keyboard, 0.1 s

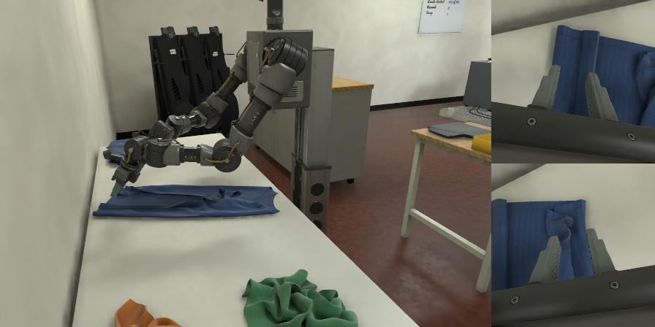R -474 552 1345, -60 80 -7, -12 0 99, 34. L -490 551 1150, -52 85 7, 13 -1 99, 34. Base. Camera 1446, -1 36 93, 100 2 0

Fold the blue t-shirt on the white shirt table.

-
